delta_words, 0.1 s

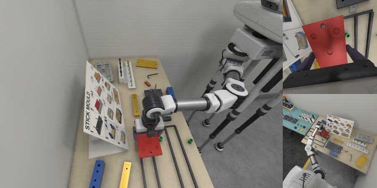R 58 595 281, 0 100 0, 99 0 16, 100. Base. Camera 1564, 4 74 67, 100 -5 0

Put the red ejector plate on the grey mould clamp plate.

R right 14 up 33 away 50 tipaway 0 close 10 B500500500
